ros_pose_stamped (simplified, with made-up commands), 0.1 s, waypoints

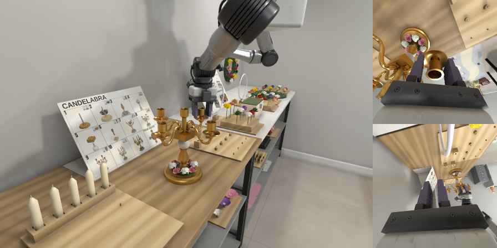R 222 -255 301, 28 49 -82, -86 50 0, 15. L 285 247 218, 1 1 -100, -95 -30 -1, 45. Base. Camera 333 1071 473, 1 -94 -34, -100 -2 2
right_pose: {position: {x: 0.2221, y: -0.2549, z: 0.3005}, orientation: {x: -0.476, y: 0.827, z: 0.150, w: 0.258}}
right_gripper: {position: 0.0147}
left_pose: {position: {x: 0.2847, y: 0.2467, z: 0.2181}, orientation: {x: -0.807, y: 0.591, z: 0.001, w: 0.006}}
left_gripper: {position: 0.0447}
base: {forward: 0.0000, left: 0.0000, turn_left: 0.000}

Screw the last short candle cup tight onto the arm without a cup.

right_pose: {position: {x: 0.2218, y: -0.2552, z: 0.3003}, orientation: {x: -0.474, y: 0.828, z: 0.154, w: 0.258}}
left_pose: {position: {x: 0.2846, y: 0.2465, z: 0.2190}, orientation: {x: -0.885, y: 0.466, z: 0.002, w: 0.006}}
base: {forward: -0.0003, left: -0.0002, turn_left: 0.000}
